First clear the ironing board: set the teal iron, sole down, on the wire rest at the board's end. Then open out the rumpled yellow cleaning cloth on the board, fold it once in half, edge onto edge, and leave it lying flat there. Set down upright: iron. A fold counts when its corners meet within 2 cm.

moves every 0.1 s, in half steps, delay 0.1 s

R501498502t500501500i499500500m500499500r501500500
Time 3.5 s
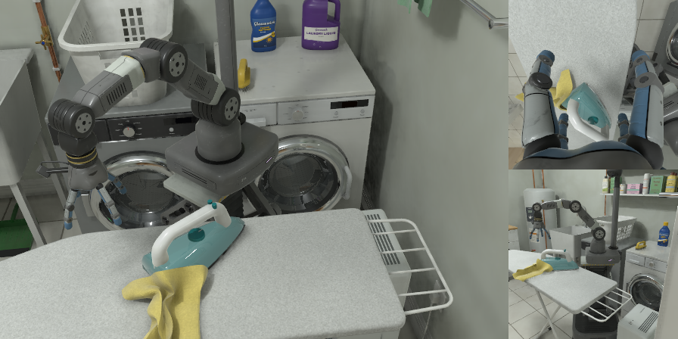C538 R407685457499600500564500577126t500427623i572500623m500572623r428500623e443626514

R506498503498504497500t500512500i488500500m500488500r512500500
R517498506496510493500
R532500512495516487500t500510499i490500499m500490499r510500499
R545500518495522482500t500504500i501500500m500501500r499500500
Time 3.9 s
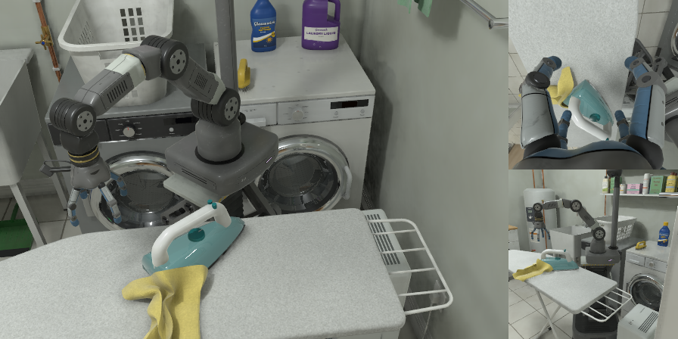C538 R410685458504600498569499572108t500439623i560500624m500560624r440500624e445624516

R550500520493526479500t500506502i487500502m500487502r513500502
R551498522492528477500t500499500i496500500m500496500r504500500
R549498523492528477500t500500499i498500499m500498499r502500499
R549500523493528479500t500501499i502500499m500502499r498500499
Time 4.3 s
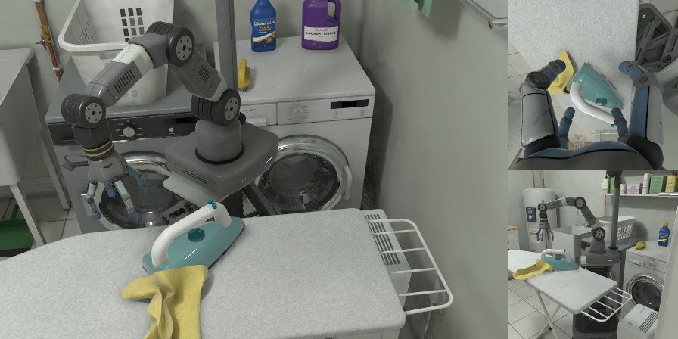C538 R420685462517598491580491559099t500442624i554500624m500554624r446500624e447620522

R553502521492528477500t500511501i485500500m500485500r515500500
R555500520493528476500t500501500i500500499m500500499r500500499
R555500520493528476500i503500499m500503499r497500499
R552502519492528477500
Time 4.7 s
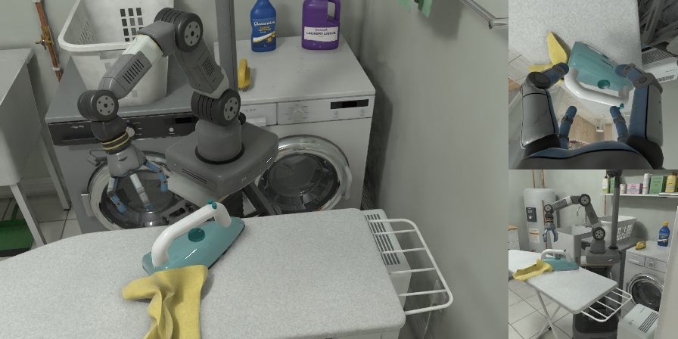C538 R432686466530593480589480542091t500446624i550500624m500550624r450500624e452615530

R552502519493528479500
R550502520493528479500
R550500520493526479500
R548498521493524479500
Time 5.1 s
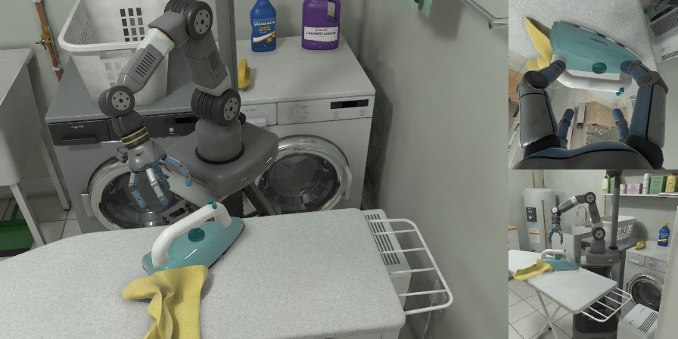C538 R445686470540585466591466522100t500443623i556500623m500556623r444500623e459611540

R541498516494522481500
R530500513495516487500
R517500506498508492500
hold
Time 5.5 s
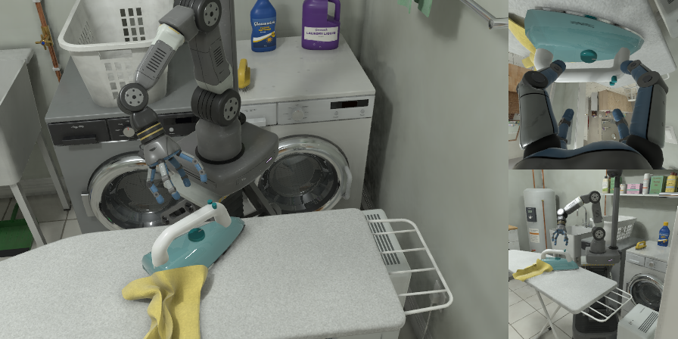C538 R453686473544579457590457512100t500443623i556500623m500556623r444500623e463609546

R500498500
R500498500500500500500
hold
R505510493
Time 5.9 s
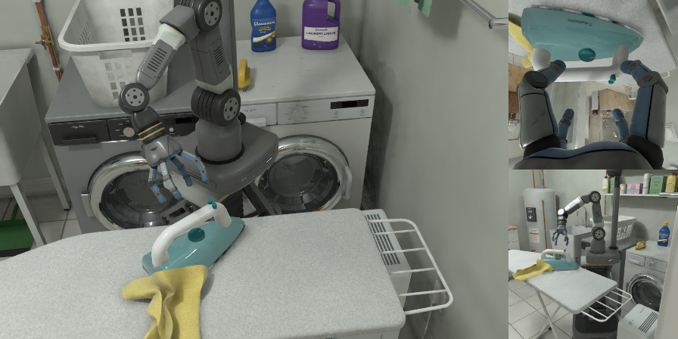C538 R453686473544579457589457512100t500443623i556500623m500556623r444500623e463609546

R512526480500502500500
R518538471
R521544468500504500500
R522544469
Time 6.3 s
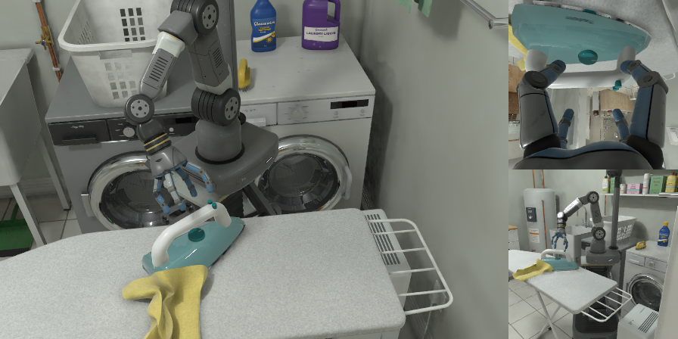C538 R456693468544579457589457511100t500443623i556500623m500556623r444500623e461610542

R521540477
R520536482
R518532483
R511522487
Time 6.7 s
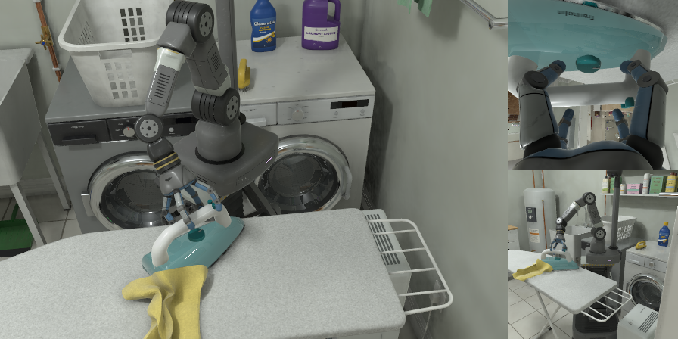C538 R460702463543579456590457510100t500443623i556500623m500556623r444500623e459612535

R504508495
hold
hold
hold
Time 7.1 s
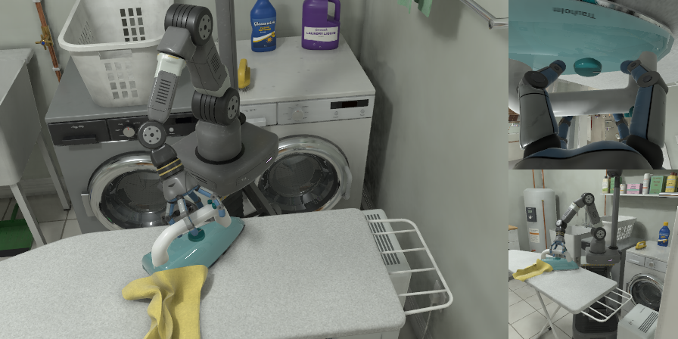C538 R462704462543579456590457510100t500443623i556500623m500556623r444500623e458613532

hold
hold
R499496498
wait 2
Rt500502500i498500500m500498500r502500500
Rt500507500i494500500m500494500r506500500
hold
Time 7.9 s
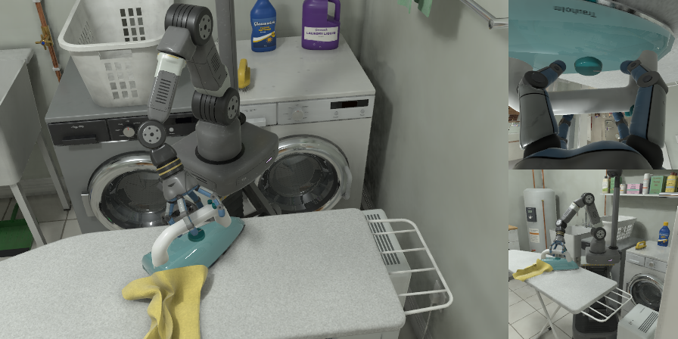C538 R461703462543579456590457510098t500444623i555500623m500555623r445500623e458613532

Rt500504500i494500500m500494500r506500500
Ri494500500m500494500r506500500
Ri494500500m500495500r505500500
Rt500502500i495500500m500495500r505500500
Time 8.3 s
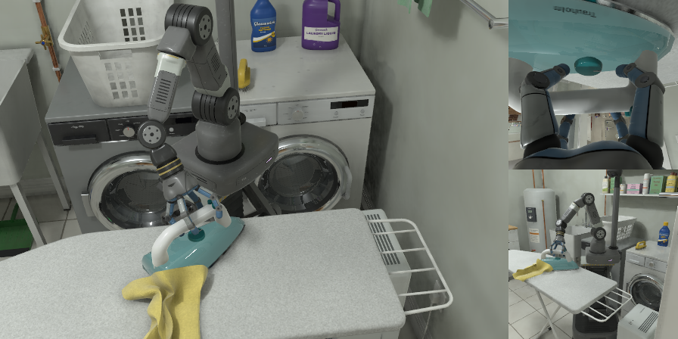C538 R461703462543579456590457510085t500449623i547500623m500547623r453500623e458613532

Rt500503500i495500500m500495500r505500500
Rt500504500i495500500m500495500r505500500
Rt500504500i495500500m500495500r505500500
Rt500504500i495500500m500495500r505500500
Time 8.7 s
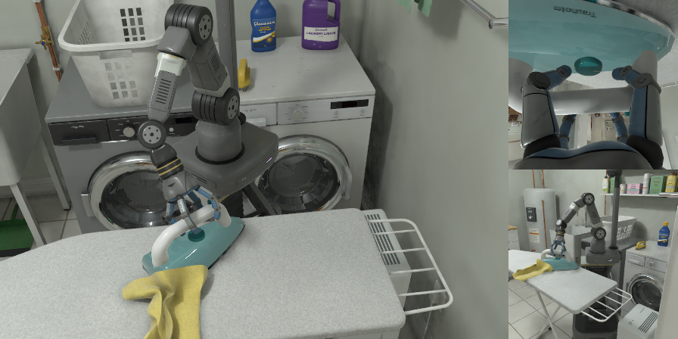C538 R461703462543579456590457510075t500453623i542500623m500542623r458500623e458613532

Rt500505500i495500500m500495500r505500500
Rt500505500i495500500m500495500r505500500
Rt500505500i495500500m500495500r505500500
Rt500505500i495500500m500495500r505500500
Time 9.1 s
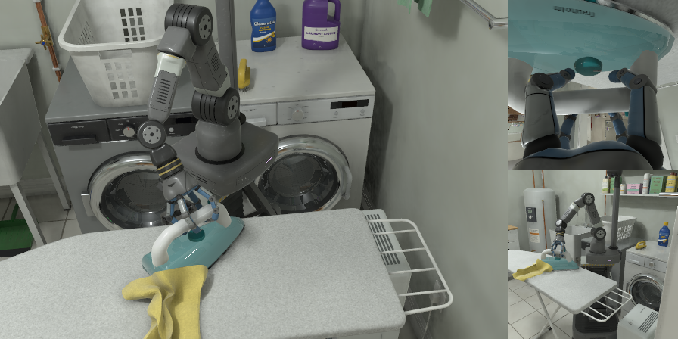C538 R461703462543579456590457510064t500459623i536500623m500537623r463500623e458613532

Rt500505500i495500500m500495500r505500500
Rt500505500i495500500m500495500r505500500
Rt500505500i495500500m500495500r505500500
Rt500506500i495500500m500495500r505500500
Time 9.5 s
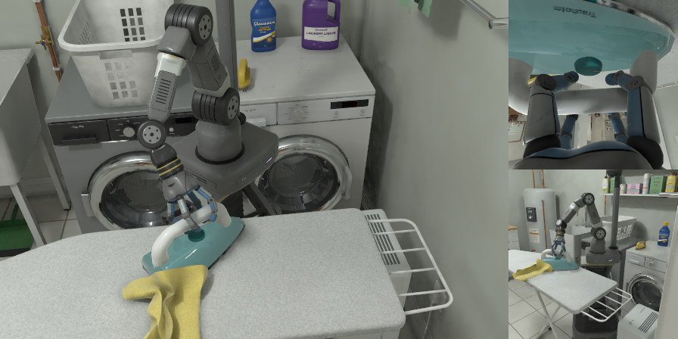C538 R461703462543579456590457510052t500465623i531500623m500531623r469500623e458613532

Rt500506500i495500500m500495500r505500500
Rt500506500i495500500m500495500r505500500
Rt500506500i495500500m500495500r505500500
Rt500506500i495500500m500495500r505500500
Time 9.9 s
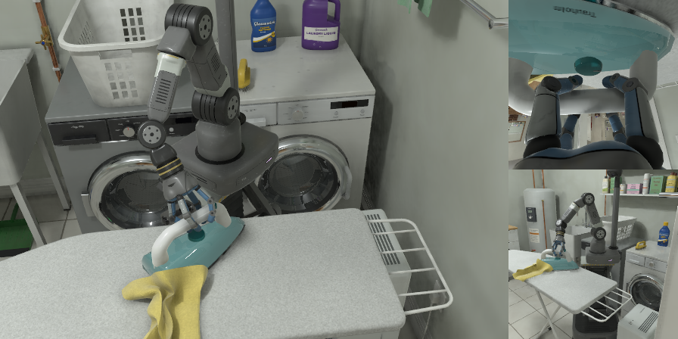C538 R461703462543579456590457510039t500473623i525500623m500525623r475500623e458613532

Rt500506500i495500500m500495500r505500500
Rt500506500i495500500m500495500r505500500
Rt500500499i501500500m500495500r505500500
Rt500499499m500495500r505500500
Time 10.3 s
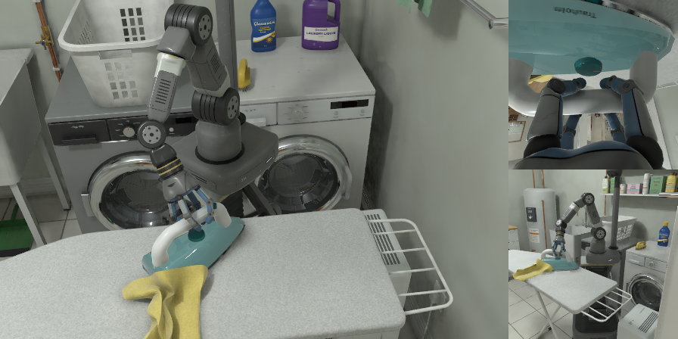C538 R461703462543579456590457510030t500477624i522500624m500520623r480500623e458613532

Rm500495500r505500500
Rm500495500r505500500
Rm500495500r505500500
Rm500499500r505500500
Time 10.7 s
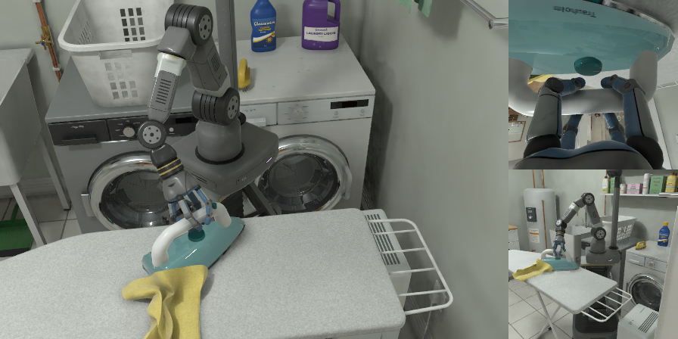C538 R462703462543579456590457510027t500475623i524500623m500516624r485500624e458613532

Rt500506498i490500496m500490495r509500495
Rt500518492i474500487m500476484r523500484
Rt500527484i464500475m500465471r533500471
Rt500526484i466500475m500467472r532500472
Rt500519489i476500484r528500477
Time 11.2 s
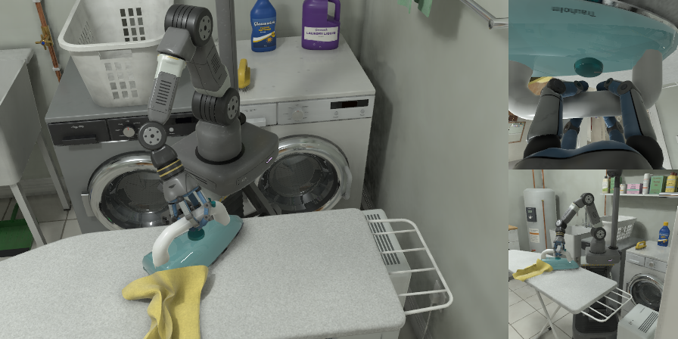C538 R462704461543579456590457510007t500485619i511500618m500505618r494500618e458613532

Rt500515492i481500488m500472476r528500477
Ri482500488m499472475
Rm499472474
R500482512m499472473r529500476
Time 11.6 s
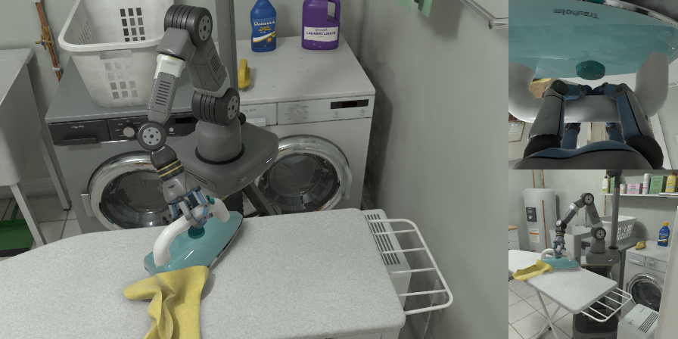C538 R462704461543579456590457510002t500488618i507500617m500504618r494500618e458613532

R504468523i482500488m499471472
R505456529m499471471
R504444532i483501488m498471471
R507434528500498500500i483501488m498471470
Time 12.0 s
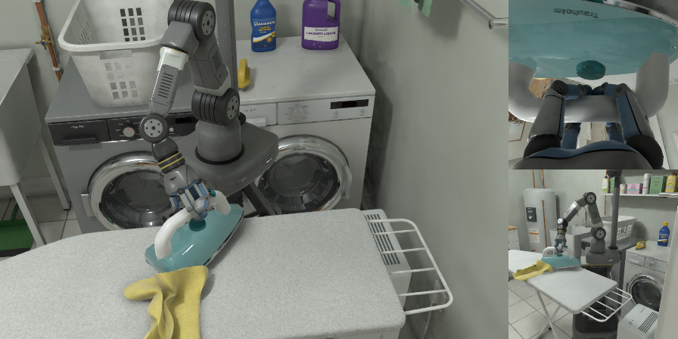C538 R463698465543579456590457510002t500488618i507500617m500504618r494500619e462610540

R511428524t499514491i483501489m498470470
R521430518500496500500t499514491i483501489m498470469r529501475
R535436510500492500500t499514491i484501489m498470468r529501475
R555454504501488502500t499514492i484501490m498470468r529501475
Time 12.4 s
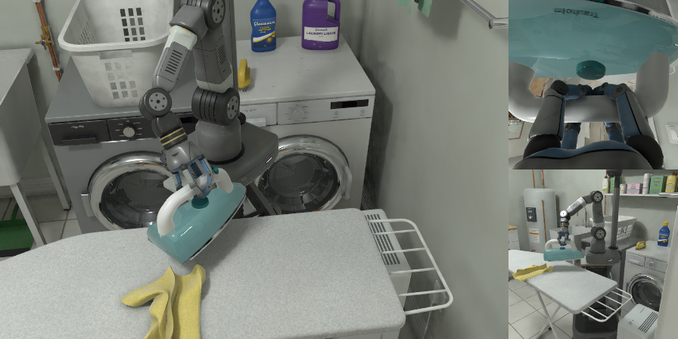C538 R466686470544578456589457512002t500489618i507500617m500504618r494500619e466609549

R577476498501484502500t499514492i484501490m497470467r529501475
R587490492500480500500t499514492i484501490m497469466r529501475
R593496489501480497500t499514492i485501491m497469466r529501475
R593498489499480498500t499514491i485501490m497469465r529501474
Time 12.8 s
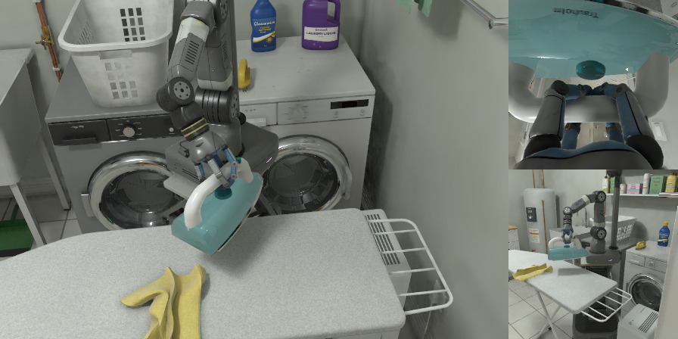C538 R484681469549579463587457523002t500489618i507500617m500504618r494500619e467609550

R592496492500480500500t499514491i485502490m497469464r529501474
R591496495500480500500t499514492i485502490m497469464r529501474
R591498495500482500500t499513492i485502490m497469463r529501474
R590498493499482498500t499513492i486502491m497469463r529501474
